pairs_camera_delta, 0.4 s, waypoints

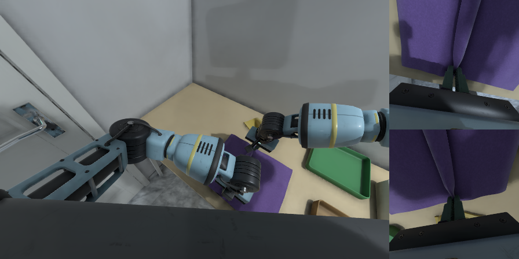R 283 84 618, 11 46 88, -77 -52 37, 4. L 123 238 495, -3 60 80, 78 51 -36, 7. Base. Head 3 52. Camera 563, 0 -62 -78

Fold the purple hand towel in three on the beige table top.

R: position x=-2 y=-8 z=-7 rotation rx=+0.0 ry=-0.2 rz=+0.0 grip=-4 | L: position x=-2 y=-8 z=-7 rotation rx=-0.4 ry=+0.6 rz=-0.2 grip=-2 | base forward=-1 left=+0 turn_left=+0.0
